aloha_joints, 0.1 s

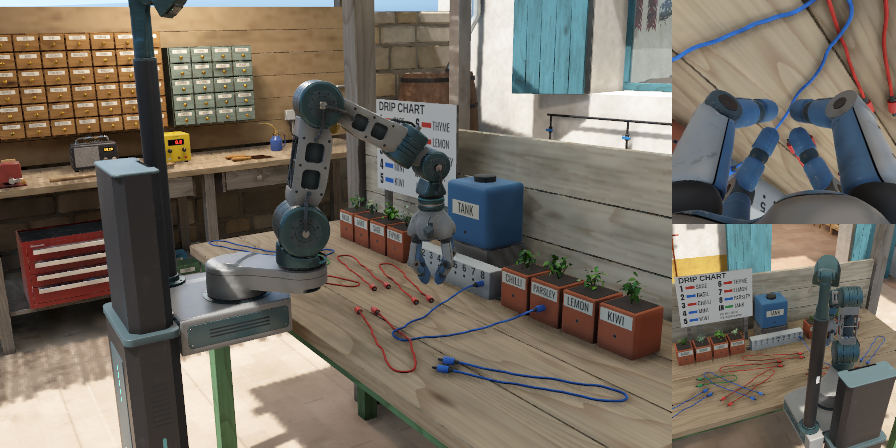R joints 49 -33 3 124 -3 51 -108, 469 -194 958, 4 3 -100, -9 100 2, 23, tips 0 -21 157, 21 0 157, 0 21 157, -21 0 157. Torso joints 593. Base. Camera -435 -1427 1466, 45 86 -24, 88 -48 -3
[0.850, -0.579, 0.053, 2.171, -0.058, 0.886, -1.890, 0.14, 0.000, -0.021, 0.157, 0.021, 0.000, 0.157, 0.000, 0.021, 0.157, -0.021, 0.000, 0.157, 0.593, 0.000, 0.000, 0.000]

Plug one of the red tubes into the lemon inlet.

[0.832, -0.696, -0.075, 2.291, -0.030, 0.917, -2.039, 0.15, 0.000, -0.022, 0.157, 0.021, 0.000, 0.157, 0.000, 0.021, 0.157, -0.022, 0.000, 0.157, 0.593, 0.000, 0.000, 0.000]
